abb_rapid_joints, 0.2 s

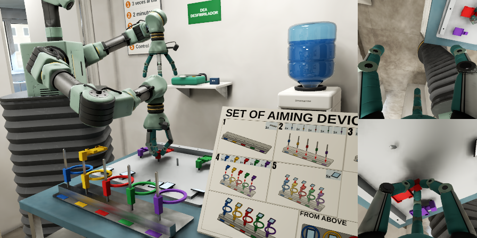R joints 58 50 -67 116 -151 121 30, 421 -259 46, -2 -3 -100, -98 18 2, 15, tips 0 -16 146, 12 7 145, -14 8 146. L joints 110 23 -89 102 -109 116 -49, 449 64 307, 0 0 -100, 0 -100 0, 142, tips 0 82 147, 71 -41 147, -71 -41 147. Torso joints 426. Base. Camera 455 -1375 407, 4 98 -21, 100 -6 -6
T_ROB_R: MoveAbsJ [57.6,50.2,-66.9,116.1,-150.8,121.4,29.5], vmax, fine, tool0;
T_ROB_R: g_MoveTo 14.5;
T_ROB_R: Set_thumb [0.0,-15.7,145.5];
T_ROB_R: Set_index [12.4,6.9,145.3];
T_ROB_R: Set_middle [-13.8,8.0,145.9];
T_ROB_L: MoveAbsJ [110.4,23.0,-89.2,101.7,-108.7,116.2,-49.0], vmax, fine, tool0;
T_ROB_L: g_MoveTo 142.1;
T_ROB_L: Set_thumb [0.0,82.0,146.6];
T_ROB_L: Set_index [71.1,-41.0,146.5];
T_ROB_L: Set_middle [-71.1,-41.0,146.5];
Set_torso [426.0];
Set_base [0.0,0.0,0.0];

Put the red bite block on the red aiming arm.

T_ROB_R: MoveAbsJ [62.4,52.6,-66.3,118.8,-147.8,125.4,28.1], vmax, fine, tool0;
T_ROB_R: g_MoveTo 0.0;
T_ROB_R: Set_thumb [0.0,-11.6,143.4];
T_ROB_R: Set_index [7.0,4.0,142.4];
T_ROB_R: Set_middle [-7.0,3.9,142.5];
T_ROB_L: MoveAbsJ [110.4,23.0,-89.2,101.8,-108.7,116.2,-48.9], vmax, fine, tool0;
